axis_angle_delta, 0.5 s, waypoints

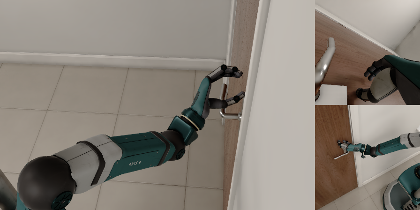R 482 492 1121, 95 32 -1, -27 81 53, 36, tips 18 25 124, 21 76 125, 4 76 125. Camera 410 -205 1888, -13 62 -77, 99 12 -7

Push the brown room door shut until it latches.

position: -2.6 1.2 -1.9; rotation: 0.71 0.53 0.46 13.4; gripper: 2.2; thumb: -0.1 1.0 -0.2; index: 0.0 -1.1 -0.1; middle: 0.0 -0.7 -0.1
